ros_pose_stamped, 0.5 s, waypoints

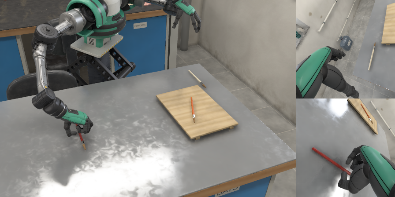R 316 -706 12, 7 -7 -99, 70 71 0, 12, tips 18 28 106, 17 65 108, 6 43 74, -10 40 66, -21 39 59. L 501 -15 224, 0 0 -100, -100 0 0, 96, tips 15 12 123, 21 -106 124, 4 -106 125, -13 -107 122, -28 -104 102. Camera 947 -1498 861, -33 76 -57, 92 40 0
right_pose: {position: {x: 0.3159, y: -0.7059, z: 0.0124}, orientation: {x: 0.380, y: 0.923, z: -0.020, w: 0.048}}
right_gripper: {position: 0.0115}
right_thumb: {thumb_x: 0.0177, thumb_y: 0.0278, thumb_z: 0.1063}
right_index: {index_x: 0.0174, index_y: 0.0654, index_z: 0.1078}
right_middle: {middle_x: 0.0063, middle_y: 0.0433, middle_z: 0.0742}
right_ring: {ring_x: -0.0098, ring_y: 0.0403, ring_z: 0.0660}
right_little: {little_x: -0.0214, little_y: 0.0393, little_z: 0.0594}
left_pose: {position: {x: 0.5010, y: -0.0150, z: 0.2240}, orientation: {x: 0.707, y: -0.707, z: 0.000, w: 0.000}}
left_gripper: {position: 0.0960}
left_thumb: {thumb_x: 0.0150, thumb_y: 0.0120, thumb_z: 0.1231}
left_index: {index_x: 0.0211, index_y: -0.1057, index_z: 0.1242}
left_middle: {middle_x: 0.0040, middle_y: -0.1062, middle_z: 0.1253}
left_ring: {ring_x: -0.0125, ring_y: -0.1069, ring_z: 0.1215}
left_little: {little_x: -0.0281, little_y: -0.1044, little_z: 0.1022}

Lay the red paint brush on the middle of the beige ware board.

right_pose: {position: {x: 0.3166, y: -0.7049, z: -0.0073}, orientation: {x: 0.380, y: 0.923, z: -0.019, w: 0.049}}
right_gripper: {position: 0.0117}
right_thumb: {thumb_x: 0.0176, thumb_y: 0.0284, thumb_z: 0.1071}
right_index: {index_x: 0.0171, index_y: 0.0654, index_z: 0.1077}
right_middle: {middle_x: 0.0061, middle_y: 0.0433, middle_z: 0.0738}
right_ring: {ring_x: -0.0098, ring_y: 0.0403, ring_z: 0.0654}
right_little: {little_x: -0.0212, little_y: 0.0394, little_z: 0.0594}
